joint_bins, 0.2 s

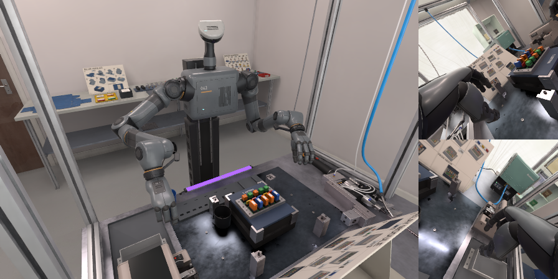R joints 18 63 -17 103 51 -64 26, 616 -389 150, 0 0 -100, 100 3 0, 19, tips 16 22 123, 26 71 125, 6 44 75, -13 40 67. L joints -4 13 -2 130 29 -60 -11, 549 205 163, 42 -20 -88, -81 35 -47, 55, tips 17 -11 124, 27 -82 125, 6 -83 125, -16 -84 121. Torso joints 673. Base. Camera 1126 -445 692, -82 33 -47, 38 92 -3

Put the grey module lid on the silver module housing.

121 136 139 111 151 139 97 53 128 128 128 128 128 128 128 128 128 128 128 128 128 128 128 128 128 128 128 147 128 128 128 128 128 128 128 128 128 128 128 128 128 128 128 128
